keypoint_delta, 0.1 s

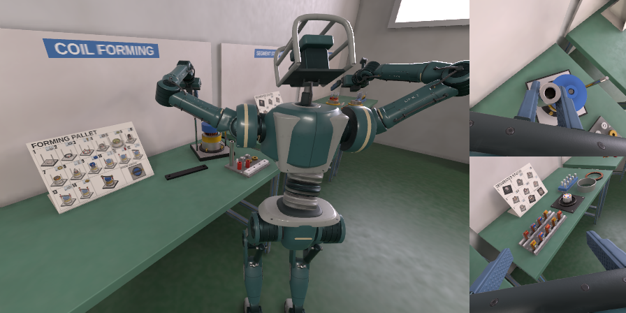R 571 155 1157, -2 47 88, 100 0 3, 110. L -232 227 1273, 6 76 65, 100 0 -9, 24. Base. Camera 599, 1 43 90, 100 -2 0

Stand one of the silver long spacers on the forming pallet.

R500500500 L500528500476500502524500498 B500500500
